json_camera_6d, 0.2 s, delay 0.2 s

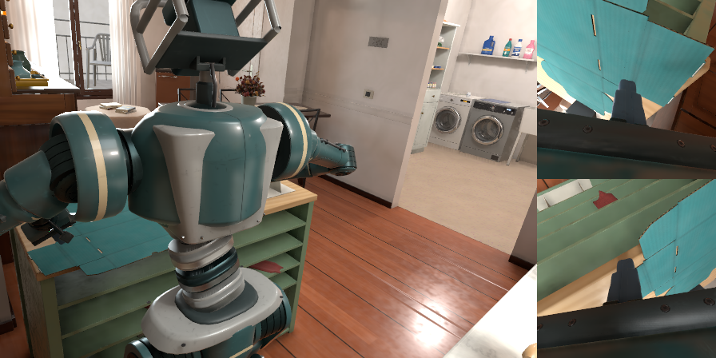R -186 142 1318, -62 71 34, -65 -23 -72, 0. L -584 169 1064, -13 53 84, -74 51 -44, 0. Base. Camera 663, 10 -93 -36
{"right": {"position": [-0.186, 0.142, 1.318], "rotation": [0.435, 0.665, -0.607, -0.654, -0.229, -0.721], "gripper": 0.000}, "left": {"position": [-0.584, 0.169, 1.064], "rotation": [0.658, 0.676, -0.331, -0.742, 0.509, -0.437], "gripper": 0.000}, "base": [0.000, 0.000, 0.000]}

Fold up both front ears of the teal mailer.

{"right": {"position": [-0.178, 0.131, 1.320], "rotation": [0.381, 0.675, -0.631, -0.599, -0.340, -0.725], "gripper": 0.000}, "left": {"position": [-0.560, 0.210, 1.000], "rotation": [0.714, 0.605, -0.354, -0.701, 0.615, -0.362], "gripper": 0.000}, "base": [0.000, 0.000, 0.000]}
